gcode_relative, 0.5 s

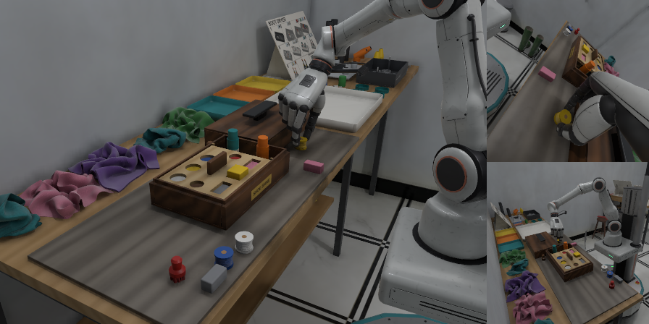R 490 -214 48, 10 -3 -99, 24 97 0, 17, tips 22 39 176, 22 91 178, 10 62 91, -14 58 81, -31 58 73. Camera 150 904 536, 38 -81 -44, -90 -43 1

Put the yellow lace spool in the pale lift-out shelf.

G91 G1 X0.8 Y0.1 Z73.2 A0.0 B0.0 C0.0 S2.6
M100 (middle) 0.1 2.1 -0.5
M100 (ring) -0.9 1.7 -1.3
M100 (little) -0.4 1.0 -0.8
